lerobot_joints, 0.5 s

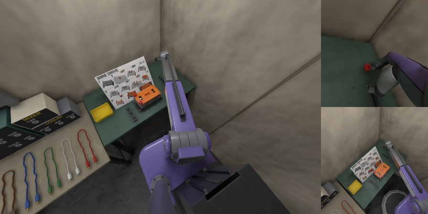R joints 22 82 268 -14 -48 24, 831 -338 60, -1 0 -100, 77 -64 -1, 38, tips 14 21 122, 24 74 123, 7 74 123, -9 31 78, -18 32 70. Torso joints 713. Base. Camera 16 139 827, 45 -23 -86, -46 -89 0
{"j1.pos": 22.1, "j2.pos": 82.3, "j3.pos": 267.9, "j4.pos": -14.1, "j5.pos": -48.1, "j6.pos": 23.7, "grip.pos": 41, "thumb_x.pos": 14.4, "thumb_y.pos": 21.1, "thumb_z.pos": 121.7, "index_x.pos": 23.5, "index_y.pos": 73.7, "index_z.pos": 122.8, "middle_x.pos": 6.7, "middle_y.pos": 74.1, "middle_z.pos": 123.2, "ring_x.pos": -8.6, "ring_y.pos": 31.3, "ring_z.pos": 78.2, "little_x.pos": -18.4, "little_y.pos": 32.0, "little_z.pos": 70.2, "t1.pos": 713.1, "forward.pos": 0.0, "left.pos": 0.0, "turn_left.pos": 0.0}

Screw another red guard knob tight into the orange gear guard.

{"j1.pos": 22.5, "j2.pos": 81.5, "j3.pos": 311.1, "j4.pos": -11.5, "j5.pos": -46.0, "j6.pos": 19.0, "grip.pos": 41, "thumb_x.pos": 14.5, "thumb_y.pos": 21.1, "thumb_z.pos": 121.7, "index_x.pos": 23.6, "index_y.pos": 73.7, "index_z.pos": 123.2, "middle_x.pos": 6.7, "middle_y.pos": 74.1, "middle_z.pos": 123.2, "ring_x.pos": -8.8, "ring_y.pos": 31.2, "ring_z.pos": 77.1, "little_x.pos": -18.0, "little_y.pos": 32.5, "little_z.pos": 69.9, "t1.pos": 713.1, "forward.pos": 0.0, "left.pos": 0.0, "turn_left.pos": 0.0}
